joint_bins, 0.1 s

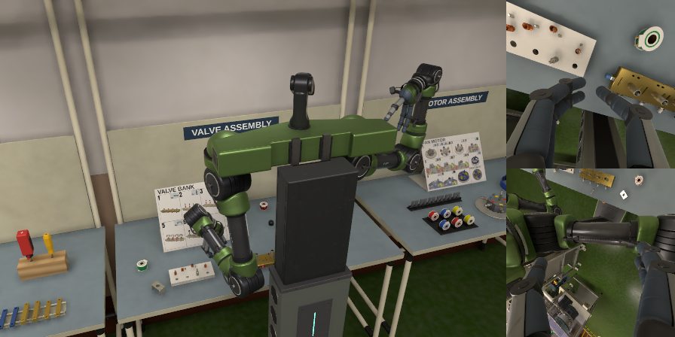R joints 69 68 109 2 111 -2, 163 -449 1515, -18 50 -85, 36 -77 -53, 126, tips 0 -75 146, 12 74 147, -12 74 147. L joints 20 -20 132 44 -109 101, 324 230 937, 0 -1 -100, 27 -96 1, 15, tips 0 17 145, 12 -16 147, -12 -15 147. Torso joints 693. Base. Camera -1059 483 2111, 84 -26 -48, -30 -95 0

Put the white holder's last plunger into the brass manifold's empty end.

128 128 128 128 128 128 255 128 128 128 128 128 128 128 128 128 144 131 121 129 130 124 30 128 128 128 128 128 128 128 128 128 128 128 128 128
